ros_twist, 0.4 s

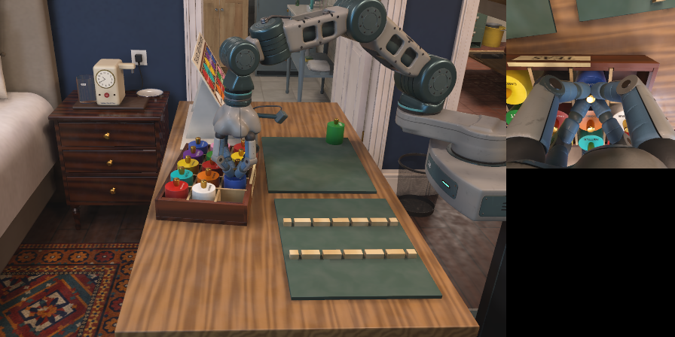R 666 71 88, 2 0 -100, 79 61 2, 8, tips 0 -14 156, 13 0 155, 0 14 156, -14 0 156. Base. Camera 684 1111 585, -5 -90 -43, -100 4 2

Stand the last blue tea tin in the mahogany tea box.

twist: {linear: {x: 0.000, y: 0.001, z: -0.003}, angular: {x: 0.00, y: 0.00, z: 0.00}}
gripper: {position: 0.014}
thumb: {thumb_x: 0.000, thumb_y: -0.030, thumb_z: 0.012}
index: {index_x: 0.046, index_y: -0.003, index_z: 0.023}
middle: {middle_x: 0.000, middle_y: 0.046, middle_z: 0.020}
ring: {ring_x: -0.044, ring_y: -0.003, ring_z: 0.018}
cmd_vel: {linear: {x: 0.000, y: 0.000}, angular: {z: 0.000}}
